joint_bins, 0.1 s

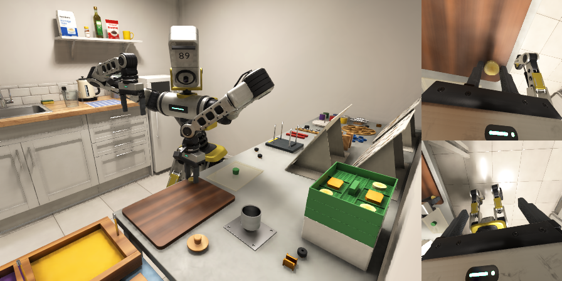R joints 122 37 -78 118 -51 104 -92, 281 -111 262, 0 0 -100, 0 -100 0, 110. L joints -41 134 30 140 -83 54 64, 285 212 26, 0 0 -100, -18 -98 0, 37. Torso joints 351. Base. Camera 915 715 486, -78 -51 -35, -55 84 0

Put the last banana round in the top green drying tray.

128 128 128 128 128 128 128 255 128 128 128 128 128 128 128 75 128 128 128 128
